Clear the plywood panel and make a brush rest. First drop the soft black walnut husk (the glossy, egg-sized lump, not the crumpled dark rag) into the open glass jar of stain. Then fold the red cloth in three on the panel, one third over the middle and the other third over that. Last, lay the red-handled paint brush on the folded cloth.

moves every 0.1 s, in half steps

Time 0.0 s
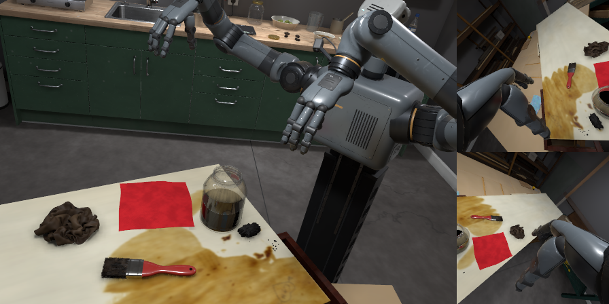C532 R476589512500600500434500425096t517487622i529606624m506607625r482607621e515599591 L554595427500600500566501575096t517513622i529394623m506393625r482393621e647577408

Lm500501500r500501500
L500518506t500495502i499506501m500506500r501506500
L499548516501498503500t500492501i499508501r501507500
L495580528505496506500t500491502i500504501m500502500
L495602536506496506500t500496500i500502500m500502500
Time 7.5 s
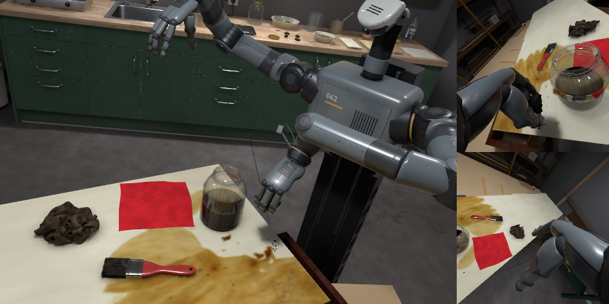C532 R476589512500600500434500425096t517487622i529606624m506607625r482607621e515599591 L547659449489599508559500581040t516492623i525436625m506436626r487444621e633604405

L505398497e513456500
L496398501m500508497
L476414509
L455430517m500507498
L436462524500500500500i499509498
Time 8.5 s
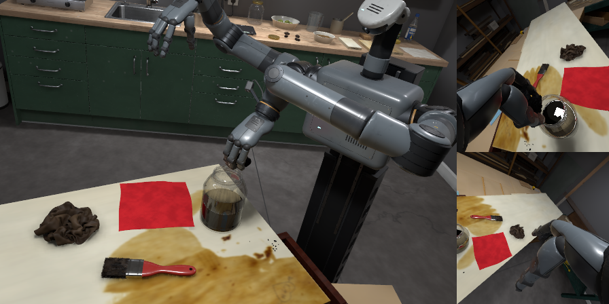C532 R476589512500600500434500425096t517487622i529606624m506607625r482607621e515599591 L522638459490599508559499581035t516490624i525439626m506439626r487447621e612593417

L469506511m500508497
Lr500502500
Lm500508497
Li499509497
Lt501483498
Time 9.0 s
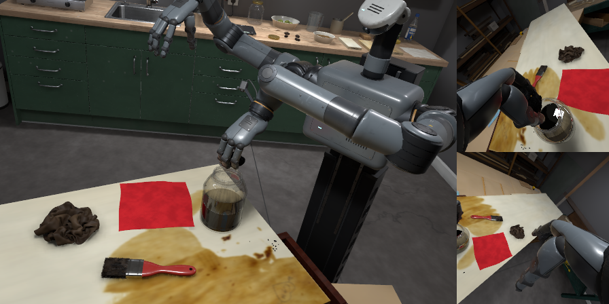C532 R476589512500600500434500425096t517487622i529606624m506607625r482607621e515599591 L519638460489599508559500581032t516489623i525440625m506440626r487448621e609593419

hold
L497504501i499509498
L497514501
L495522503r500501500
L495524503t501483498i499509497m500508497r500502500
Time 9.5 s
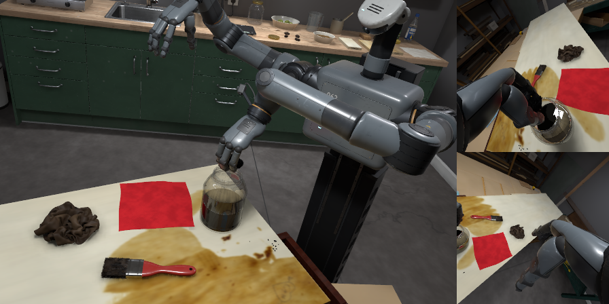C532 R476589512500600500434500425096t517487622i529606624m506607625r482607621e515599591 L518642460489599508559500581030t516488623i525441625m506441626r487449621e608594419

L495524503
L495524503
L497516501
L500506500
L500502500t502485499i500505498m500504498r500498500
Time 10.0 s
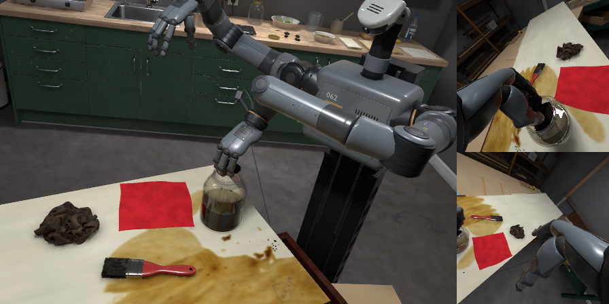C532 R476589512500600500434500425096t517487622i529606624m506607625r482607621e515599591 L517646460489599508559500581028t516487623i524443625m506442625r487450622e607596420

Lt501492500i501492500m500491500r499489501
Lt501501501i502481501m500479500r497470501
Lt501504500i502478500m500477499r497470500
Lt501505500i502480499m500481498r498479498
Li501489499m500491499
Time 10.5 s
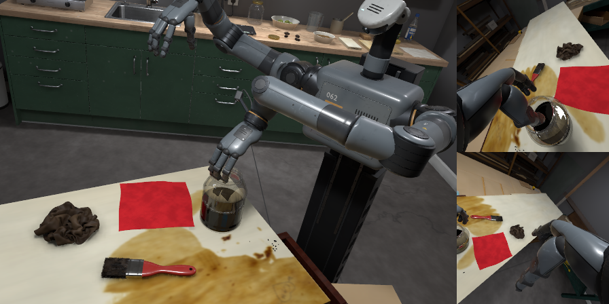C532 R476589512500600500434500425096t517487622i529606624m506607625r482607621e515599591 L517646461489599508559500581057t517490624i527417625m506416624r484418621e607596420

Lt500501500i500497499m500498500r500497499
hold
Li500501500r500499500
hold
hold
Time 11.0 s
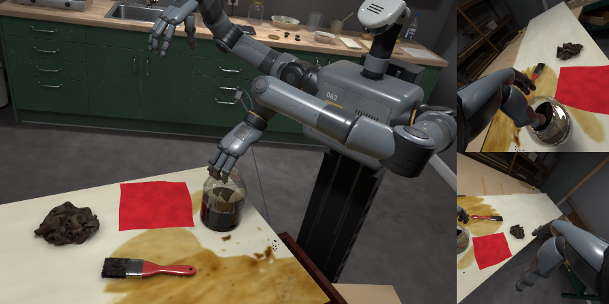C532 R476589512500600500434500425096t517487622i529606624m506607625r482607621e515599591 L517646461489599508559500581058t517490624i527416625m506416625r484416621e607596420

hold
R513490473482498490500t500505501i499495501m500494500r500495500 L503470499
R526480443462498480500t500511502i499489501m500489500r501489500 L508442496
R541464423447498469500i499489501m500488500r501488500 L530436484499500497500
R551448411434496456500t500512500i499488500m500488500r501489500 L557448472497502495500
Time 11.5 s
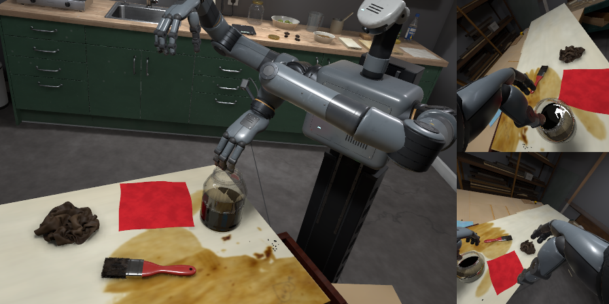C532 R483583499518594471435490425081t517498624i528595625m506596625r483595621e514601590 L522635458490599508559500581058t517490624i527416625m506416625r484416621e610592419

R554430414430496444500t500511500i499488500m500488500r501488500 L582460459495502494500e565484460
R553416426431498438500t500510500i499489500m500488500r501488500 L597474451496502492500e582490454
R541408444437500434500t500512500i499489500m500488500r501488500 L602478448496504492500e591492457
R530406457441498429500t500512500i499489500m500488500r501488500 L604478449494504492500e596494463
R517402474444496426500t500510500i499488500m500488500r501488500 L604478449495502490500e602492469
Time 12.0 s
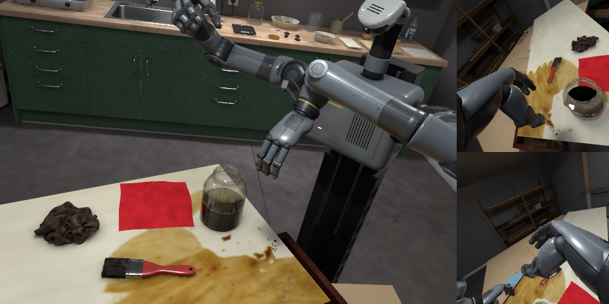C532 R495558481560540430428489432045t517515624i526576625m506577625r485577621e509610584 L548628445495600503561501579058t517490624i527416625m506416625r484416621e632589408

R503402484447496422500t500509500i499488500m500488500r501488500 L597480451495502490500
R487408494452494420500t500509500i499494500m500495500r500495500 L580484458496502492500
R475416500456494419500t500509500i500495500m500495500r500495500 L562488469497502495500
R458422506458492415500t500505499i500495499m500497499 L532494485
R442428511459490411500t500501500i500498500m500498500 L509498497
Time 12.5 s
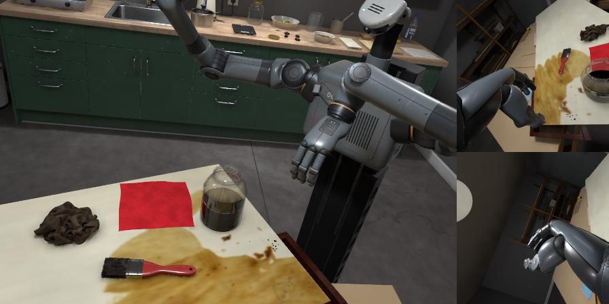C532 R490532480564461434433513427023t517526623i525565624m506567624r486567621e506619575 L564625437499600500562501578058t517490624i527416625m506416625r484416621e653587405

R426444514463488411500t500502500i500498500m500499500
R418460514467488412500t501509498i500496499m500498500
R417476510470488415500t500502500i500500499m500499500
R417490505471488418500t500499500i500502500
R411506501474486416500m500501500
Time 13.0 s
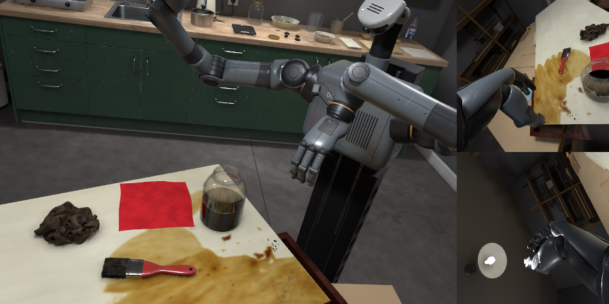C532 R466523484516411458462534414020t517529623i525565624m506565624r486566621e505623571 L564625437499600500562500578058t517490624i527416625m506416625r484416621e653587405

R404522497475484412500
R400542491478484411500
R402558484480486410500
R411574476480486410500
R422588469482486410500
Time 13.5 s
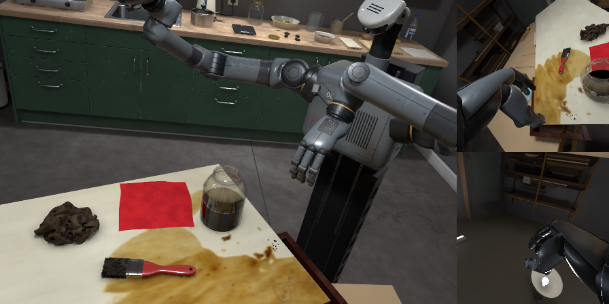C532 R438538480446420474503529404022t517528623i525566625m506566624r486566621e505620574 L564625437500600500562500578058t517490624i527416625m506416625r484416621e653587405

R435604461485486409500
R445614455488486410500
R463620453492488413500e504446514 Le500500500
R477622453493490416500
R495626450497490417500
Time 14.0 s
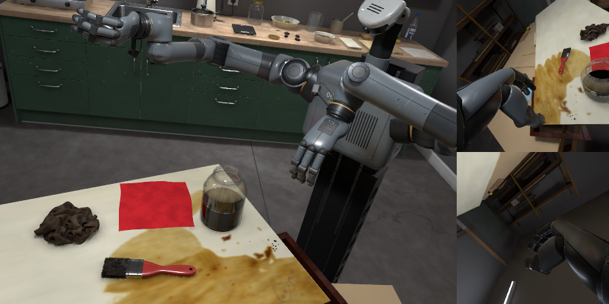C532 R425572468406480471528505404022t517527623i525566625m506566624r486566621e506608577 L564625437500600500562500578058t517490624i527416625m506416625r484416621e653587405

R509626451498492420500
R524630451503494419500
R538630453504494420500
R554626456508494421500
R568624458511494424500
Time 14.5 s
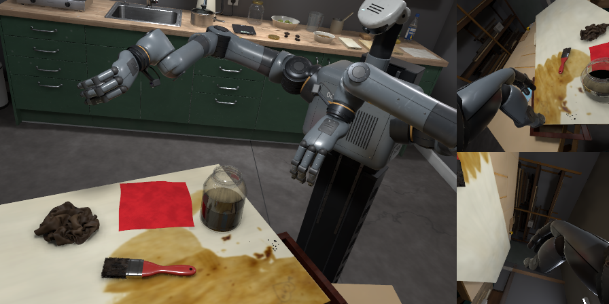C532 R435609456419548468529486405022t517527623i525566625m506566624r486566621e505598574 L564625437500600500562500578058t517490624i527416625m506416625r484416621e653587405

R577612463515496427500
R583602470516498430500
R593596477520498431500
R604594483524496432500
R614586492529496434500
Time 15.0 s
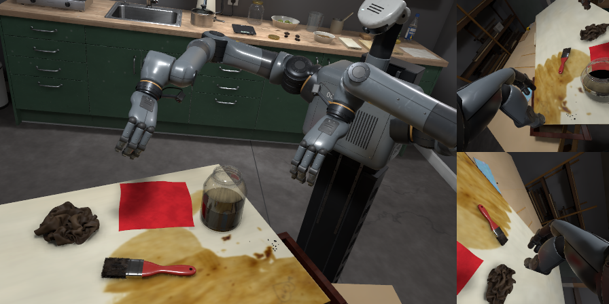C532 R461638450466592480522488403022t517527623i525566625m506566624r486566621e502601566 L564625437500600500562500578058t517490624i527416625m506416625r484416621e653587405

R613576500533498437500
R597556505529498448500
R573536506523498461500
R541518504513500479500
R512506502504500493500
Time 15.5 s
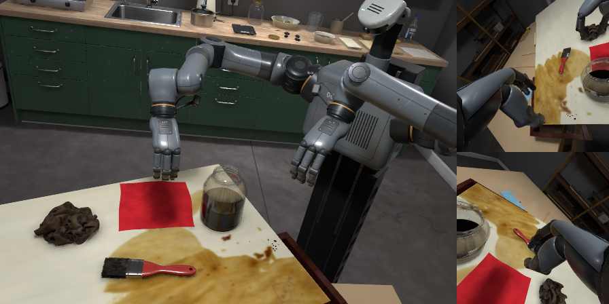C532 R482649452500600500521500402022t517527623i525566625m506566624r486566621e500604560 L564625437500600500562500578058t517490624i527416625m506416625r484416621e653587405

hold
hold
R498532499
R498566499
R498586499
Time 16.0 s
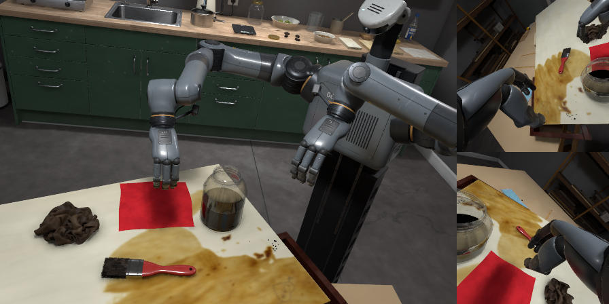C532 R482658452500600500521500402022t517527623i525566625m506566624r486566621e500607560 L564625437499600500562500578058t517490624i527416625m506416625r484416621e653587405

R498590499
R500590500e501526498
R500580500
R500568500
R500558500
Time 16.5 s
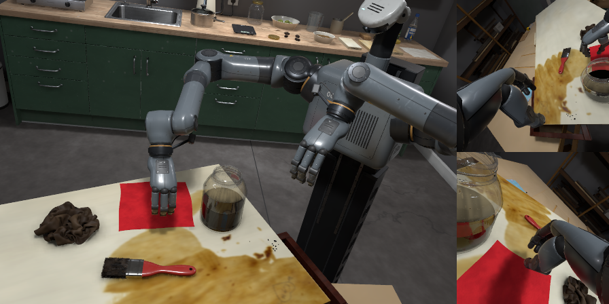C532 R482680452500600500521500402022t517527623i525566625m506566624r486566621e500615558 L564625437499600500562500578058t517490624i527416625m506416625r484416621e653587405

R500534500
hold
hold
hold
hold
hold
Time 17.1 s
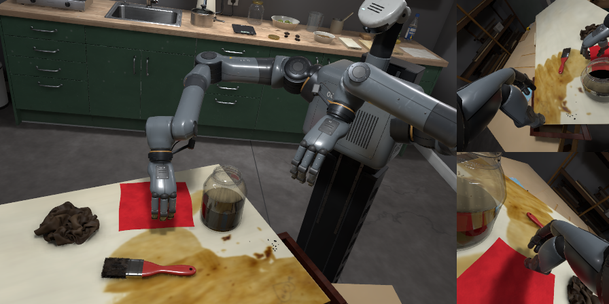C532 R482683452500600500521500402022t517527623i525566625m506566624r486566621e500616558 L564625437499600500562500578058t517490624i527416625m506416625r484416621e653587405

R496516505
R493532508
R496534507
R499526504
R500522500
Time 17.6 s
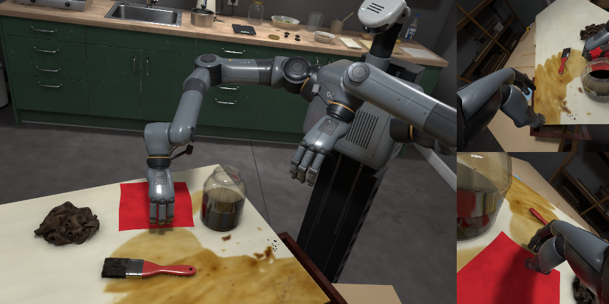C532 R481689453500600500521500402022t517527623i525566625m506566624r486566621e501619558 L564625437500600500562500578058t517490624i527416625m506416625r484416621e653587405

R500518500
R500510500
R500504500
hold
hold
R500504500
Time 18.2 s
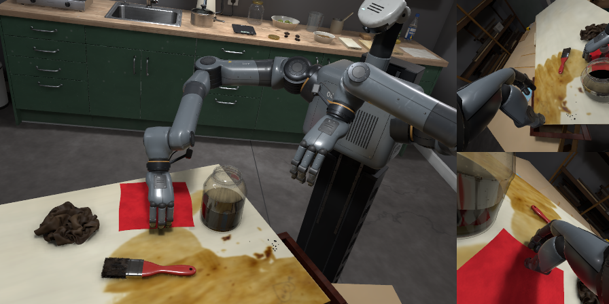C532 R481692453500600500521500402022t517527623i525566625m506566624r486566621e501620557 L564625437500600500562500578058t517490624i527416625m506416625r484416621e653587405

R500506500
R502506501
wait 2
R500504500
R500502500
R500496500
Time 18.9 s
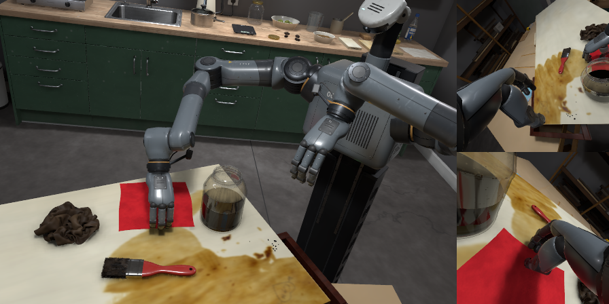C532 R481692453500600500521500402022t517527623i525566625m506566624r486566621e501621557 L564625437499600500562500578058t517490624i527416625m506416625r484416621e653587405

R500490500
R497490497
R497494495
R497500495
R499504497
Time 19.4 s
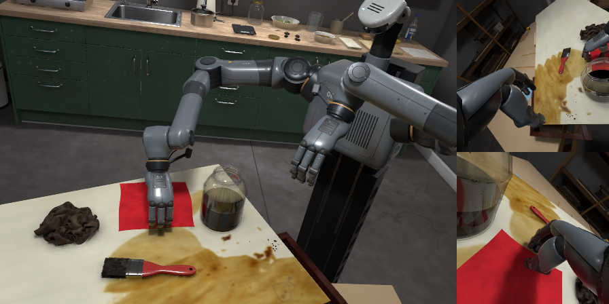C532 R481691452500600500521500402022t517527623i525566625m506566624r486566621e501620557 L564625437499600500562500578058t517490624i527416625m506416625r484416621e653587405

R500510500
R500514500
R500510500
hold
hold
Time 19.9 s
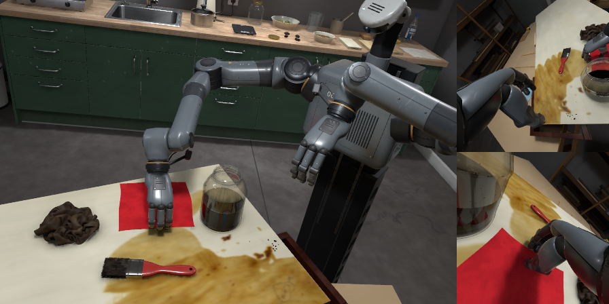C532 R481692452500600500521500402022t517527623i525566625m506566624r486566621e501621556 L564625437499600500562500578058t517490624i527416625m506416625r484416621e653587405

hold
R499508504t500505500i500496500m500495500r500494500
hold
R500508506i500495500m500495500r501494500
R500508506t500504500i500495500m500495500r501494500
R498508506t500504500i500495500m500495500r501494500
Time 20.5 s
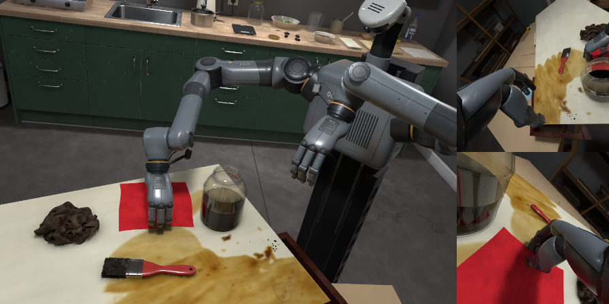C532 R481692453500600500521500402012t517532623i525561625m506560625r486559621e501621557 L564625437499600500562500578058t517490624i527416625m506416625r484416621e653587405

R498508506i500495500m500495500r501494500
R500508506t500504500i500495500m500495500r501494500
R500508506i500495500m500495500r501494500
R498508506t500503500i499495500m500495500r501494499
R498508506t500504501i499494500m500495500
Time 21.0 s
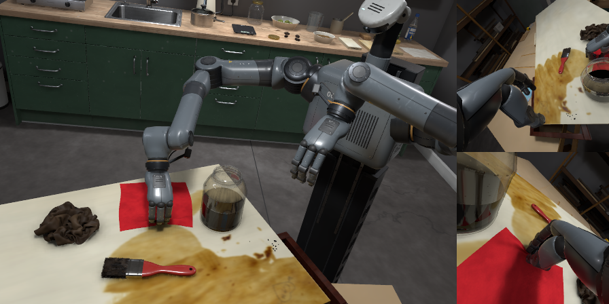C532 R480692454500600499521499402000t517537623i524553625m506552625r487550621e501621558 L564625437499600500562500578058t517490624i527416625m506416625r484416621e653587405

Rt500504500i499494499m500495500
Rt500505500
Rt500503499i500497499m500499499
Rt501513496i499491497m500496498
Rt503524491i499485494m500493496
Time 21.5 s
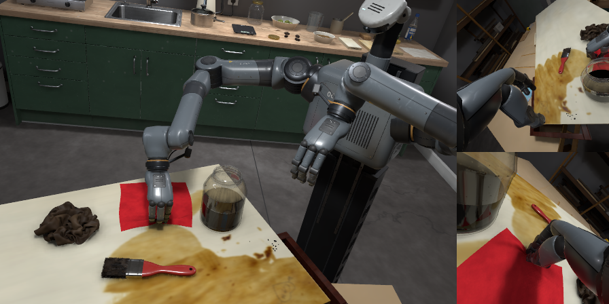C532 R480692454500600499521499402000t516538624i524550625m506550625r487548621e501621558 L564625437499600500562500578058t517490624i527416625m506416625r484416621e653587405

Rt504531486i498481492m500490495
hold
hold
hold
hold
hold
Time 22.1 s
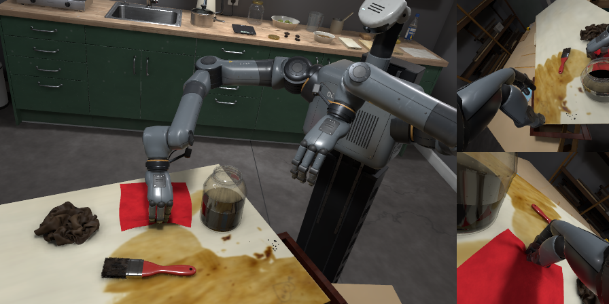C532 R480692454500600499521499402000t516540624i524550625m506549625r487548621e501621558 L564625437499600500562500578058t517490624i527416625m506416625r484416621e653587405

R498504508490500497500
R496496513477500495500e506498535
R496488520461498490500e511502552
R495478522449498488500e519522559
R495476523443500488500
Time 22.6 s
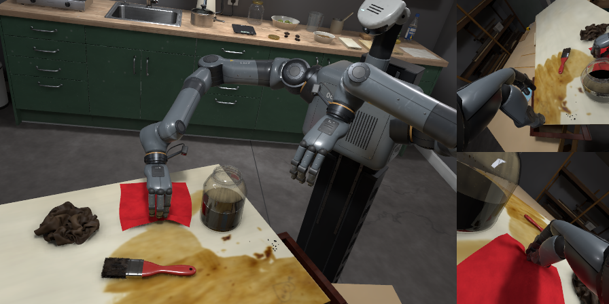C532 R480689457507595469521468408000t516540624i524550625m506550625r487548621e503622568 L564624437499600500562500578058t517490624i527416625m506416625r484416621e653587405

R494478525441500488500
R495484528442500486500e549598545
R491488529442500486500e565626527
R490494531445500487500e572628506
R492500531453500489500e568608490
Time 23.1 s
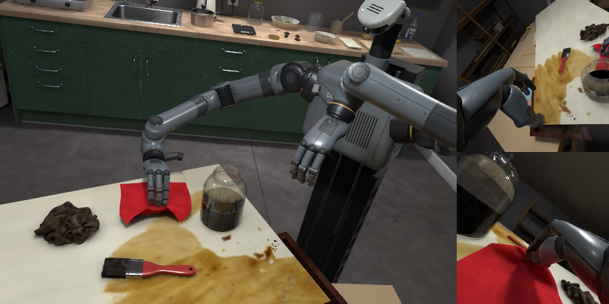C532 R478684463516566426514425436000t516541624i524549625m506550625r487548621e517648578 L564625437500600500562500578058t517490624i527416625m506416625r484416621e653587405

R494502534471500493500e552574489
R492504537485498495500e535542496
R489506541494494498500e514516496
R488508538498486499500e493498487
R487508527500470500500e467486458
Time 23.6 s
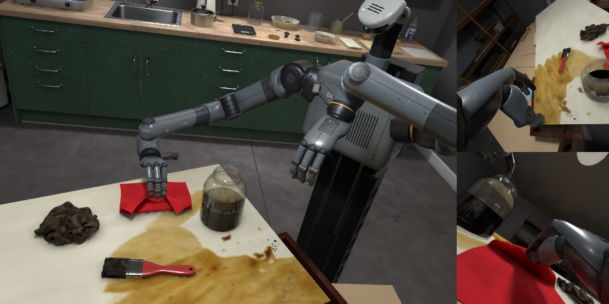C532 R476685473524557421517418445000t516541624i524549625m506550625r487548621e525658576 L564625437499600500562500578058t517490624i527416625m506416625r484416621e653587405

R485506514500456500500
R484504503502450501500
R489500496502450501500
R493498496502458501500
R497498497502470501500
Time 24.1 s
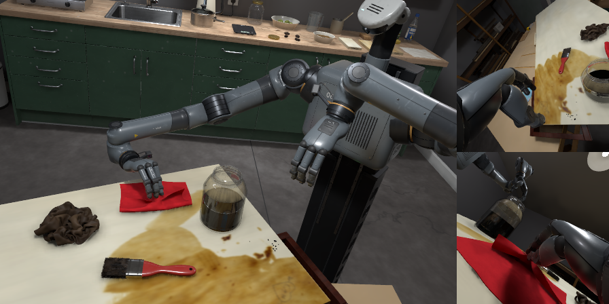C532 R474686474553557437537418457000t516541624i524549625m506550625r487548621e511649549 L564625437500600500562500578058t517490624i527416625m506416625r484416621e653587405

hold
R502498501502494501500
hold
hold
hold
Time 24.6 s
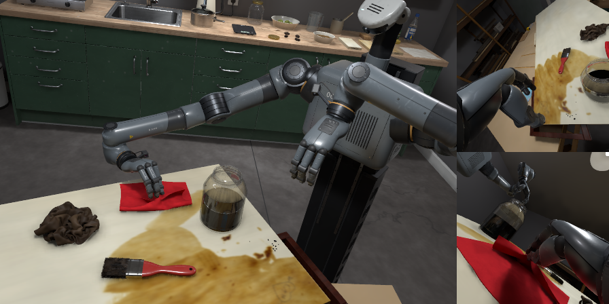C532 R474686474555557440539418458000t516541624i524549625m506550625r487548621e509645542 L564625437500600500562500578058t517490624i527416625m506416625r484416621e653587405

L501500498
hold
hold
R499506502
R499510502
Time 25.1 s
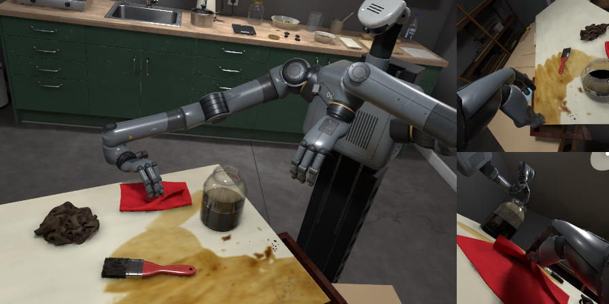C532 R474687475555557440539418458000t516541624i524549625m506550625r487548621e509645541 L564625437499600500562500578058t517490624i527416625m506416625r484416621e653587405

Rt503519491i499490495m500496496r500505501
R500502500t502501498i500505500m500508499r499513501
Rt501488500i501514501m500512500r499516500
R502500501t501485501i501515501m500512500r499511500
Rt500486501i501514500m500511500r499508500
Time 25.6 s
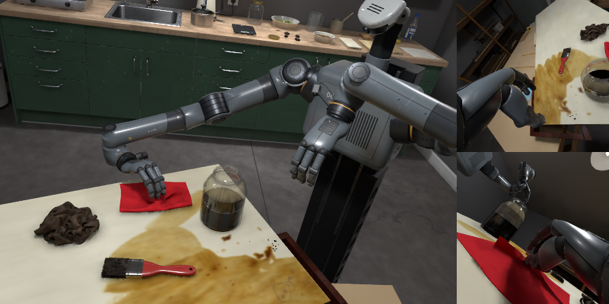C532 R474687475555557440539418458016t517530624i525563626m506562625r486563621e509644540 L564625437499600500562500578058t517490624i527416625m506416625r484416621e653587405

Rt500494500i501506499m500506500
Rt500499500i500501499
hold
hold
R499498504t500498500i500503500m500503500r500503500
R491490516506500506500t500492500i501508500m500508500r499508500
